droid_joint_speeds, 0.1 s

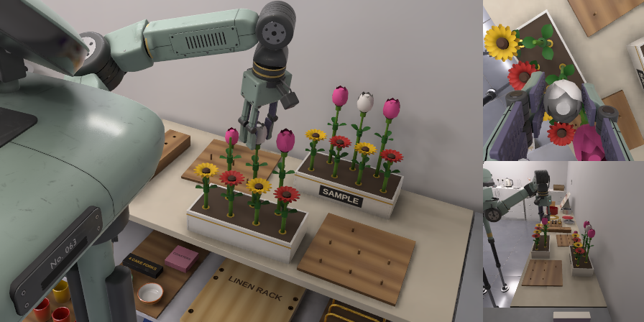R joints -32 116 68 102 65 109 45, 626 -170 245, 8 11 -99, 83 -55 1, 40. Torso joints 601. Base. Camera -278 -447 799, 79 27 -55, 35 -94 4

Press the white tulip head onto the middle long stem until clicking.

[0.00, -0.01, 0.01, 0.00, 0.01, 0.00, 0.00, 0.61, 0.001, 0.000, 0.000, 0.00]
